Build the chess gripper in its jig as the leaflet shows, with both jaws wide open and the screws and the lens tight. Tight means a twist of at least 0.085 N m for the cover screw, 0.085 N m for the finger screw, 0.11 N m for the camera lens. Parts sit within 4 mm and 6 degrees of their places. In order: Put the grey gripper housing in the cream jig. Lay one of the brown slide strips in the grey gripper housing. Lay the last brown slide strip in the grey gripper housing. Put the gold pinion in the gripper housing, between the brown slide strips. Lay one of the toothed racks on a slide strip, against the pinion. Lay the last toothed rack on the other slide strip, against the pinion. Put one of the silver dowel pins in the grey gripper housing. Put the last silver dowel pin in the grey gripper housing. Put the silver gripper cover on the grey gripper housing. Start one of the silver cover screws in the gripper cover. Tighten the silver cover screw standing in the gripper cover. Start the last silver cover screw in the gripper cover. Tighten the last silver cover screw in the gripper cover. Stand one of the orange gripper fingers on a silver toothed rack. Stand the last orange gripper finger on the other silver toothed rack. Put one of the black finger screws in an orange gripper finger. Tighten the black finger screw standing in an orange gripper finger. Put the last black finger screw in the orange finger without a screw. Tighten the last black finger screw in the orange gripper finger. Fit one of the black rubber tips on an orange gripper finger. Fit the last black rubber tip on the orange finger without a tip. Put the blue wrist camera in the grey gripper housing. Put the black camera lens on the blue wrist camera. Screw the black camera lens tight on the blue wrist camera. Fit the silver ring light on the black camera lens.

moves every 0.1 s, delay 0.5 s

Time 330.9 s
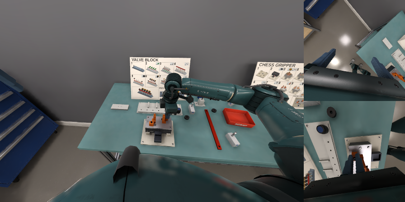C545 R521616336499600501505501400009e591564313 L381553306487596523587500549110e375505220 E490545

R500501503500473500506
R499500502500458500500
R498499502500447500500
R498499502500441499500
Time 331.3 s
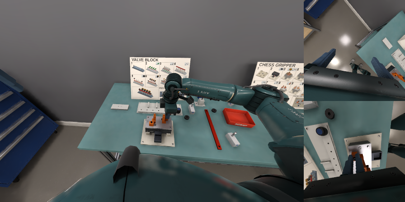C545 R521616335499600502503502400009e591564313 L381553306487596523587500549110e375505220 E490545

R498500502500440500500
R498500501500440500500
R498500500500442500500
R497500500500453500500
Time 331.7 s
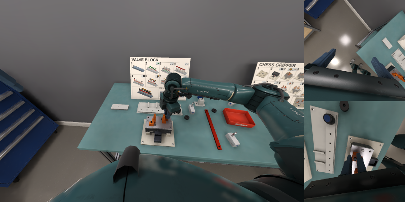C545 R520616337498600501548502412015e591563313 L381553306487596523587500549110e375505220 E490545

R498500500500468500485
R500500500500494500500
R501499500500519500500
R502500500500540500500
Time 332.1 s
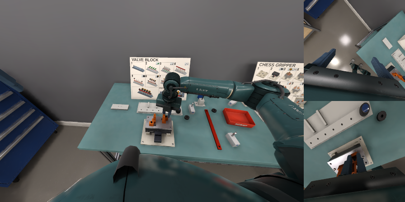C545 R518616338498600500598502482015e590561315 L381553306487596523587500549110e375505220 E490545

R503500499500554500500
R503500499500560500500
R502500499500560500500
R502500498500560500500
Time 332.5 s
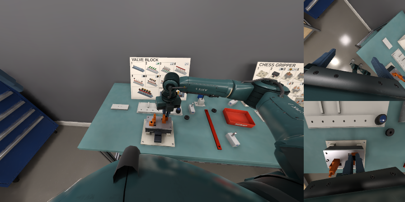C545 R516616337499600499599502511009e590560315 L381553306487596523587500549110e375505220 E490545

R501500498501558500500e503503498
R500500498501548500500
R500500499500532500514
R500500501500506501507
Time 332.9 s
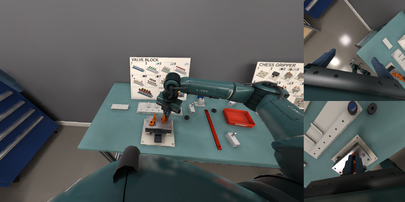C545 R519616337498600500578501438008e591562314 L381553306487596523587500549110e375505220 E490545

R500500502500481500500
R500500501500459500500
R499500502500446500500
R498501502500442500500
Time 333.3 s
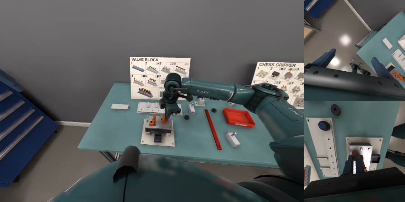C545 R521616336499600502513502401008e591563314 L381553306487596523587500549110e375505220 E490545

R497500501500440500500
R497500501500440500500
R498500501500442500500
R498500500500452500500
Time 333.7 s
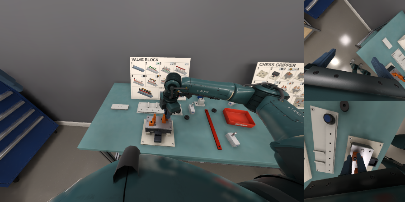C545 R520616337499600501538502408015e591563314 L381553306487596523587500549110e375505220 E490545

R499499500500468500485
R500500500500494500500
R501500500500519500500
R502500499500541500500
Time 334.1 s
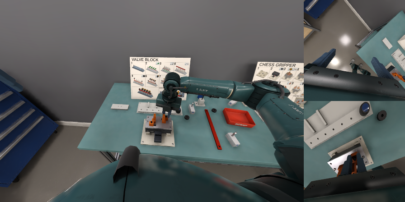C545 R517616338498600500598502481015e590561315 L381553306487596523587500549110e375505220 E490545

R502500499500554500500
R503500499500559500500
R502500498500559500500
R502500498500560500500e502503498
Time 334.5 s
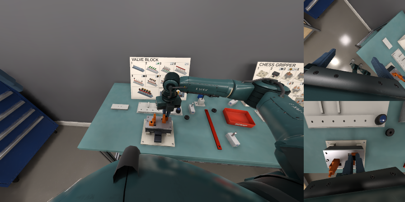C545 R517616337498600499599502512009e590559315 L381553306487596523587500549110e375505220 E490545

R501500498500558500500
R500500498500548501500
R500500499500532501514
R500500500500506500506
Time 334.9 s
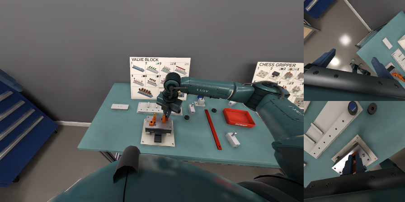C545 R519616337498600501578502438009e591562314 L381553306487596523587500549110e375505220 E490545

R500500501500481500500
R499500502500459500500
R499500503500446500500
R499500502500441500500
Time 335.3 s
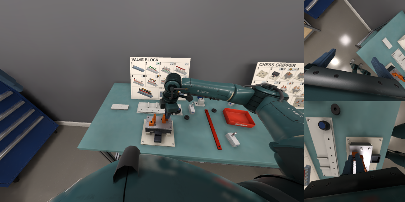C545 R521616336499600502513502401009e591564313 L381553306487596523587500549110e375505220 E490545

R498500501500441500500
R498500501500440500500
R497500501500442500500
R498500500500452500500
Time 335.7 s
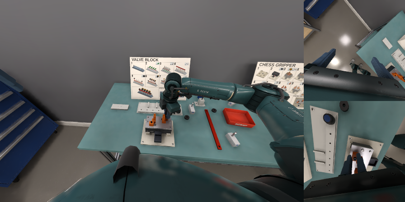C545 R520616337498600501548502412015e591563314 L381553306487596523587500549110e375505220 E490545

R499501499500468500485
R500501500500494500500
R501500500500519500500
R501500500500541500500
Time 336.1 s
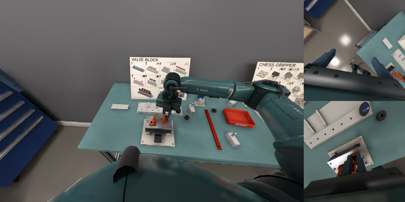C545 R518616338498600499598502482015e590561315 L381553306487596523587500549110e375505220 E490545

R502500500500554500500
R502500499500558500500
R502500498500560500500
R502500498500560500500e502503498
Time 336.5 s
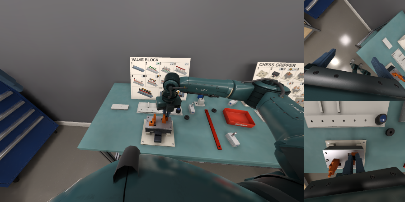C545 R516617337498600499599502516009e590560315 L381553306487596523587500549110e375505220 E490545

R502500498500558500500
R501500498500548500500
R500500499500535500500
R500500499500519500500
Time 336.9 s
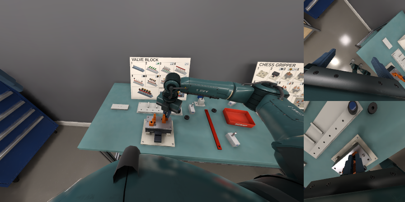C545 R519617337498600500579502438009e591562314 L381553306487596523587500549110e375505220 E490545

hold
hold
R500500501500488500515
R500500501500473500506
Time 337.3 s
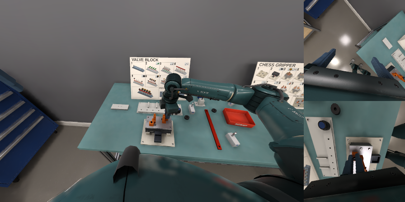C545 R520617336499600501519502402009e591564313 L381553306487596523587500549110e375505220 E490545

R499499502500458500500
R499499503500446500500
R498500502500441500500
R498501501500440500500
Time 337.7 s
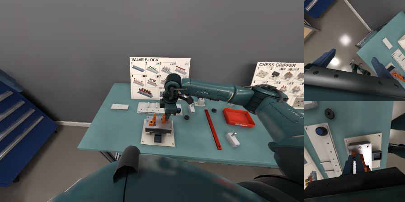C545 R521617335499600502505502400009e591564313 L381553306487596523587500549110e375505220 E490545

R498500501500440500500
R497500501500443500500
R497500501500452500500
R498500500500467500486
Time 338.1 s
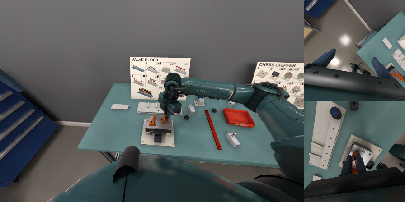C545 R519616337498600501566502425015e591562314 L381553306487596523587500549110e375505220 E490545

R500500500500494500500
R501500500500519500500
R502500500500540500500
R503500499500554500500
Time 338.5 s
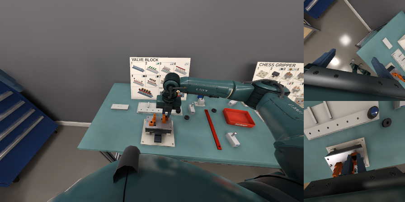C545 R517617337498600499600502491015e590560315 L381553306487596523587500549110e375505220 E490545

R503500499500559500500
R503500498500560500500
R502500498500560500500e502504498
R501500498500558500500
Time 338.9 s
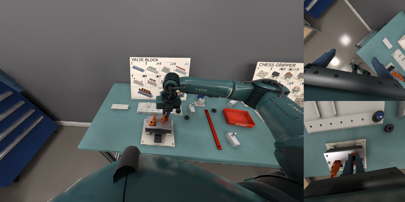C545 R517617337498600499600502498009e590560315 L381553306487596523587500549110e375505220 E490545

R501500498500548500500
R500500499500532500514
R500500500500506500506
R500500501500481500500
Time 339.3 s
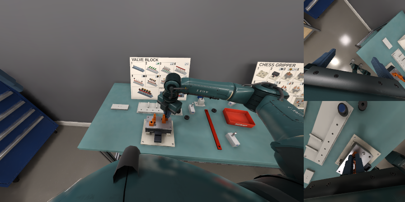C545 R519617337498600501571502429009e591563314 L381553306487596523587500549110e375505220 E490545

R499500502500460500500
R499500502500446500500
R498500502500441500500
R498499502500440500500
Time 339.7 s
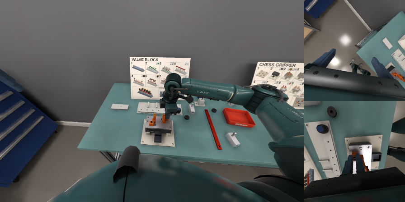C545 R521616336499600502508502400015e591564313 L381553306487596523587500549110e375505220 E490545

R498499501500441500500
R498500501500443500500
R498501500500452500500
R498501500500467500485
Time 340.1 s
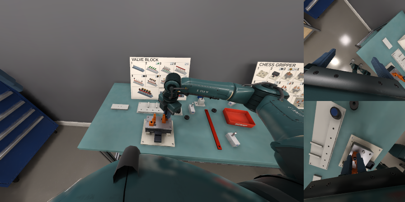C545 R519617337498600501566502425015e591563314 L381553306487596523587500549110e375505220 E490545

R500500500500493500500
R502500500500519500500
R503500500500541500500
R503500500500554500500e501501499
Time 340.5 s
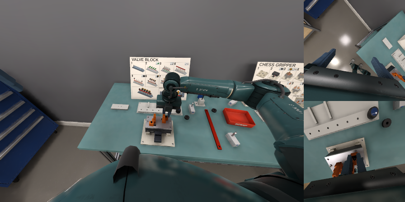C545 R517616338498600499600502500015e590560315 L381553306487596523587500549110e375505220 E490545

R503500499500559500500
R502500498500560500500
R502500498500560500500
R501500498500558500500
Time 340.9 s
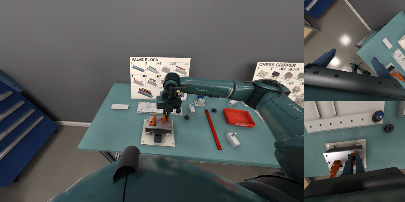C545 R517617337498600499600502506009e590560315 L381553306487596523587500549110e375505220 E490545

R500500498500547500500
R500500499500532500514
R500500500500506500506
R500500501500481500500
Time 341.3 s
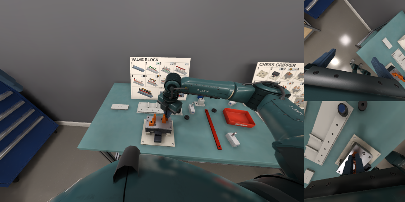C545 R519617337498600501571502429009e591561314 L381553306487596523587500549110e375505220 E490545

R499500502500460500500
R499500502500446500500
R498500502500441500500
R498500502500441500500
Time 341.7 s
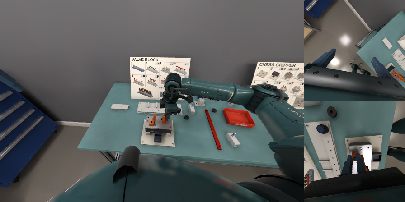C545 R521617336499600502508502400017e591564313 L381553306487596523587500549110e375505220 E490545

R497500501500440500500
R497500500500442500500
R498500500500453500500
R499500500500468500485
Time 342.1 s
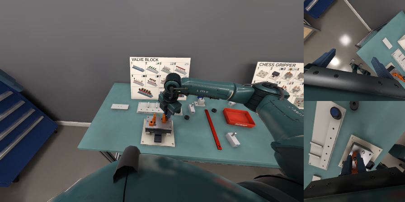C545 R520617337499600501557502418015e591562314 L381553306487596523587500549110e375505220 E490545

R500500500500494500500
R501500500500519500500
R502500500500540500500
R502500500500554500500
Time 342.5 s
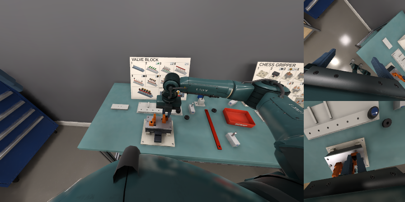C545 R517617337498600500600502492015e590560315 L381553306487596523587500549110e375505220 E490545

R502500499500559500500
R502500498500560500500
R502500498500560501500e502502498
R502500498500558501500
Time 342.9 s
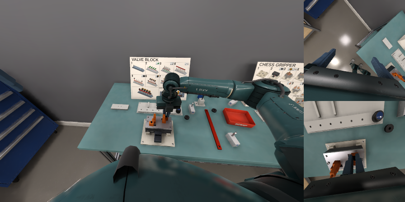C545 R517617337498600500600502498008e590560315 L381553306487596523587500549110e375505220 E490545

R501500498500548500500
R500500499500534500500
R500500499500519500500
hold
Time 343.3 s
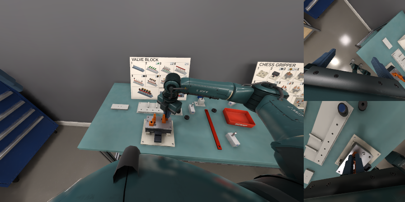C545 R519617337499600501571502430008e591562314 L381553306487596523587500549110e375505220 E490545

hold
hold
R500500501500489500515
R500500502500477500507
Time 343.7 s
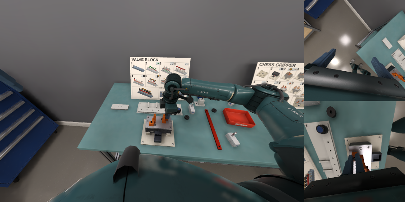C545 R521617336499600502508502400008e591564313 L381553306487596523587500549110e375505220 E490545

R499500502500463500500
R499500502500453500500
R498500502500450500500
R498500501500449500500
